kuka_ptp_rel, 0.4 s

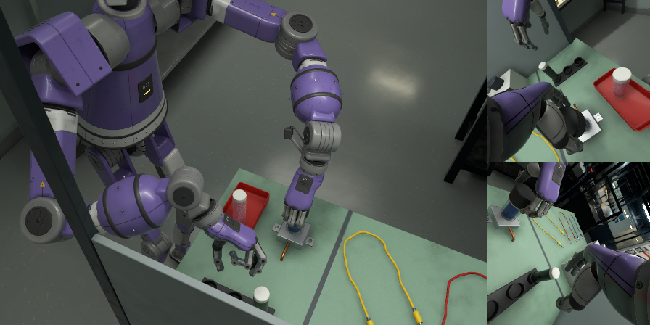R joints 43 46 -34 116 30 -76 4, 497 -229 213, 21 -34 -91, 86 51 0, 53, tips 15 12 124, 24 81 126, 6 81 125, -10 40 66. L joints 89 21 -95 71 95 -59 -35, 501 26 147, -4 26 -96, -13 96 27, 70, tips 15 -4 124, 21 -89 125, 4 -89 125, -13 -89 122. Torso joints 523. Base. Camera 771 -612 1137, -36 53 -77, 82 58 1

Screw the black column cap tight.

R: PTP_REL {A1 -0.13, A2 -0.04, A3 -0.08, A4 -0.17, A5 -0.05, A6 0.13, A7 -0.02}
R: GRIP(53.6)
L: PTP_REL {A1 1.09, A2 1.53, A3 -3.24, A4 9.75, A5 -23.89, A6 0.10, A7 63.40}
L: GRIP(70.0)
